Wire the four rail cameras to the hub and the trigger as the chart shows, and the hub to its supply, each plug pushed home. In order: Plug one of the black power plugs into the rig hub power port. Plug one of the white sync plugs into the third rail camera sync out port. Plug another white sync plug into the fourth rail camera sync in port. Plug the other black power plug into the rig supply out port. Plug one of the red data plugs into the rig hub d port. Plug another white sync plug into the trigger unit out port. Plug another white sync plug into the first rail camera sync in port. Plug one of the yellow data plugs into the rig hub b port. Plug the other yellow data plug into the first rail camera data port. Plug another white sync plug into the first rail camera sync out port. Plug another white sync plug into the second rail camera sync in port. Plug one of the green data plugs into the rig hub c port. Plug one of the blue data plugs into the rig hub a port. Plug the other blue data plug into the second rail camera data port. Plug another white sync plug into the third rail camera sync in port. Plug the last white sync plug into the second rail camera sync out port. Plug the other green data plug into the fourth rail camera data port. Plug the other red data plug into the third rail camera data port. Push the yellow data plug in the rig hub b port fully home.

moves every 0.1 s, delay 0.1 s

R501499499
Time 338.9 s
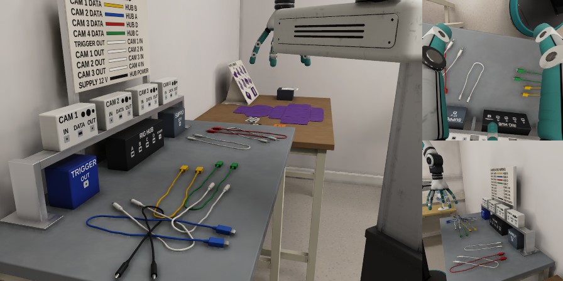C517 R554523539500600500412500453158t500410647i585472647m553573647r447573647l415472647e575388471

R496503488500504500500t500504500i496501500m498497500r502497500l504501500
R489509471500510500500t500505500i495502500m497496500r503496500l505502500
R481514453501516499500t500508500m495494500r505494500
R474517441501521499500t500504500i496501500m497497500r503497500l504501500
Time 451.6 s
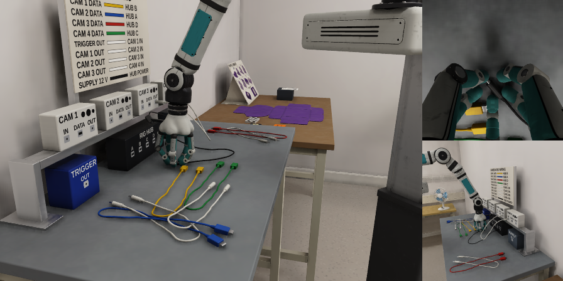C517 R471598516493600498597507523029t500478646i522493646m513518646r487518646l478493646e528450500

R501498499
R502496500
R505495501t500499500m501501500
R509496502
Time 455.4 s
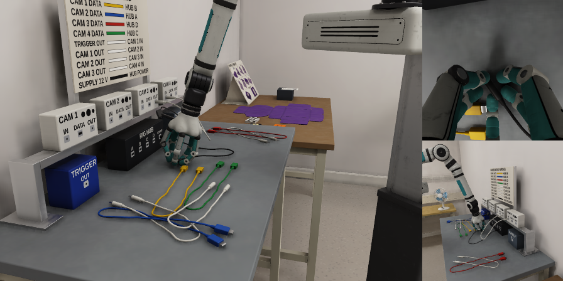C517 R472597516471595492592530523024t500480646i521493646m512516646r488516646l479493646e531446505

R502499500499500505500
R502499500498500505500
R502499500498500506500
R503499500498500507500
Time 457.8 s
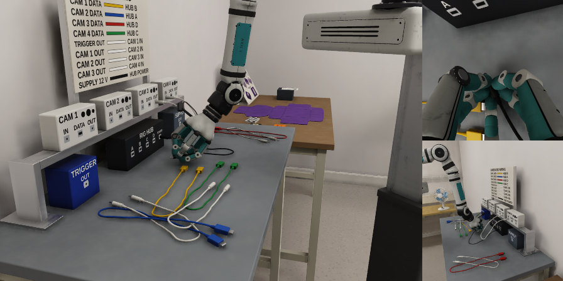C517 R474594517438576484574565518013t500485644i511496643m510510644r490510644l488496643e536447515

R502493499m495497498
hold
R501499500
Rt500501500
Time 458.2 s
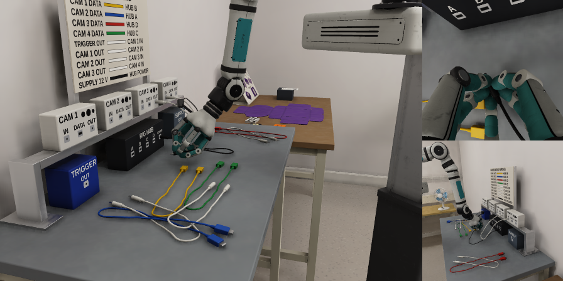C517 R474591517438576484574564518013t500485644i511496643m510510645r490510644l488496643e536445514

Rr505497498
hold
R509492503500502501500t500503499i495502498m493494495r507495496l505503498
R520481508500504501500t500504498i494502497m492493494r508494494l506503497
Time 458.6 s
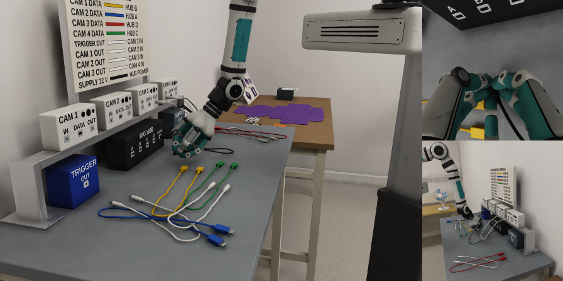C517 R474591517438576484574564518013t500485644i511496643m510510645r490510645l488496643e536445515

R532474516500506501500
R540475523500508502500
R545481531500510502500i495503497
R547488536500510502500
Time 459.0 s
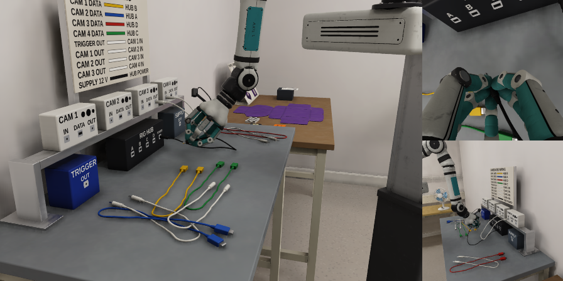C517 R486582524435575489574566512011t500486644i510496643m509510644r490509644l489496643e543435520

R546492541500510502500
R544495543500510502500
R537496548500511502500l505504497
R530498553500511502500
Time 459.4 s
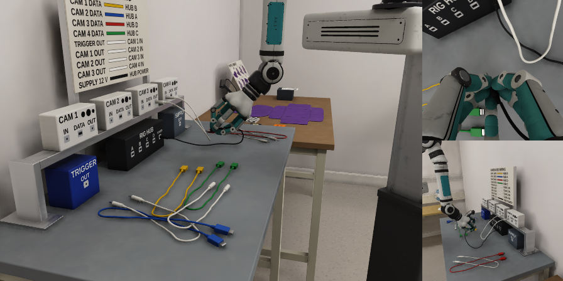C517 R505578541432573499573568501011t500486644i510496643m509510644r490509644l489496643e557431533

R521499559500511502500t500502499
R514501561500511501500t500503498r508495495l505503496
R505502561501510501500
R495502560501510502500
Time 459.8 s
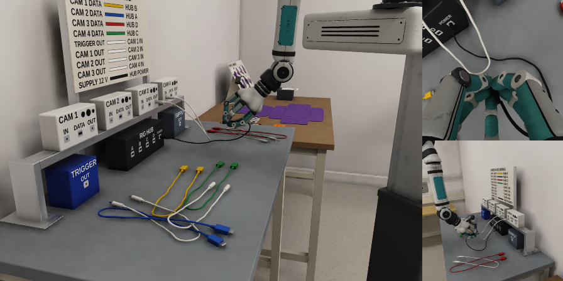C517 R515578566431571510570570489011t500487644i510496643m509510644r491510644l489496643e569434543

R480505553501509503500m492494495r507495496
R464508544501507503500
R454511533501505503500
R450511525502504503500
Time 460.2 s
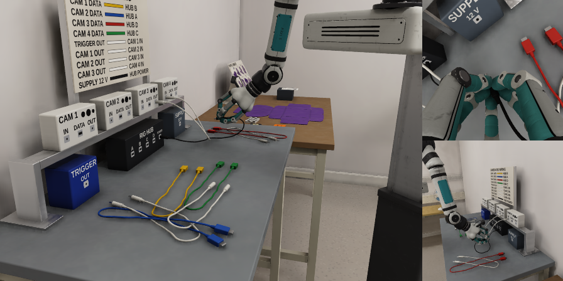C517 R507581590430569519566573481011t500487643i510496643m509510644r490510644l489496642e569443546

R453512518
R458512513501502501500
R468511508
R478509505t500503499i494502497m493493495r507493495l506502498
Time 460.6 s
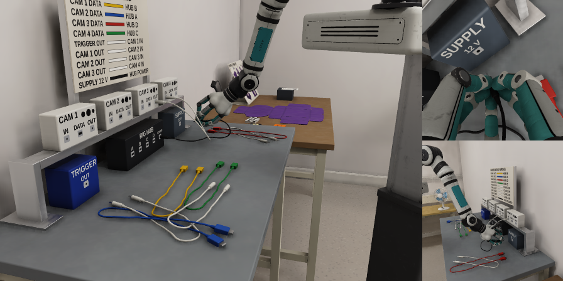C517 R487587599429567523563575479011t500487643i510496643m509510644r490510644l489496642e560456544

R487506502
R493504500l506502497
R496501500t500504498r508493495
Ri493503496m492493495l506503496
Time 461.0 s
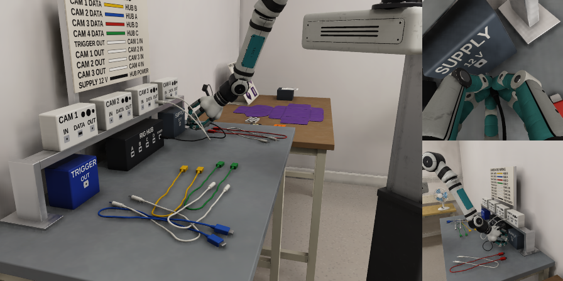C517 R479590601429566523563575479011t500487644i510496643m509509644r490509644l490496643e558463542

R501499499
hold
Rm492492494
R500498500500500501500
R498498501501499503500t500505498
